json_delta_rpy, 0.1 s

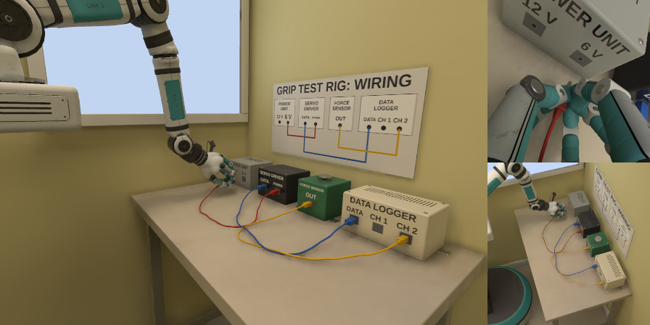R 674 143 53, 80 -3 -59, -22 -94 -25, 4, tips 0 -7 142, 8 -1 143, 2 8 142, -7 13 142, -12 -10 142. Camera 100 -670 315, 61 77 -20, 79 -62 1

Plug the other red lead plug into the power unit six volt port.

{"arm": {"position": {"x": 3.5, "y": -0.2, "z": 0.8}, "grip": 0.04}}
